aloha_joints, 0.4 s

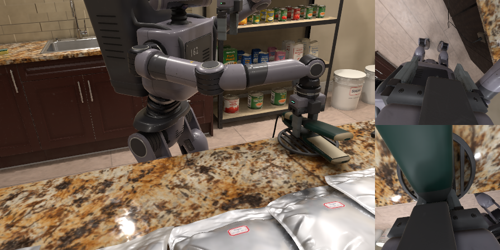R joints 88 15 -82 50 -98 94 -100, 595 -161 33, 2 -1 -100, -70 -71 -1, 41. L joints 121 1 -68 87 -58 110 -81, 278 -29 293, 0 0 -100, 0 -100 0, 94. Torso joints 359. Camera 711 -1080 506, -45 77 -45, 87 49 -4
[2.117, 0.012, -1.190, 1.518, -1.006, 1.928, -1.421, 1.00, 1.534, 0.256, -1.431, 0.872, -1.706, 1.635, -1.752, 0.44, 0.359]

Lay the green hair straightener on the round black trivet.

[2.118, 0.012, -1.189, 1.518, -1.005, 1.928, -1.421, 1.00, 1.539, 0.248, -1.432, 0.858, -1.703, 1.645, -1.758, 0.86, 0.359]
